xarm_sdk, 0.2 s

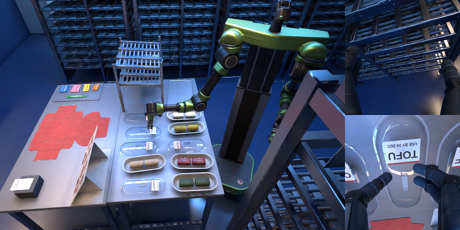R 338 -676 87, 9 -10 -99, 90 42 4, 34, tips 0 -26 145, 12 25 147, -12 25 147. L 380 248 204, 73 46 -51, 32 -88 -35, 126, tips 0 75 145, 12 -74 147, -12 -74 147. Base. Camera 1326 -91 1289, -67 -27 -69, -37 93 0
right.set_servo_cartesian([338.2, -676.2, 87.2, 177.4, 7.2, 114.8])
right.set_gripper_position(227)
right.move_thumb(0.0, -25.6, 145.3)
right.move_index(11.5, 25.0, 146.5)
right.move_middle(-11.5, 25.4, 146.6)
left.set_servo_cartesian([379.9, 248.2, 204.2, -145.7, -52.2, -8.5])
left.set_gripper_position(850)
left.move_thumb(0.0, 75.2, 145.4)
left.move_index(11.5, -74.1, 146.5)
left.move_middle(-11.5, -74.1, 146.5)
base.move(0.0, 0.0, 0.0)

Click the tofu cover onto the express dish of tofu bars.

right.set_servo_cartesian([356.4, -714.6, 86.8, 177.0, 7.3, 114.4])
right.set_gripper_position(228)
right.move_thumb(0.0, -26.6, 145.3)
right.move_index(11.5, 25.4, 146.6)
right.move_middle(-11.5, 25.3, 146.7)
left.set_servo_cartesian([379.8, 248.3, 204.2, -145.7, -52.2, -8.4])
base.move(0.1, 0.0, 0.0)
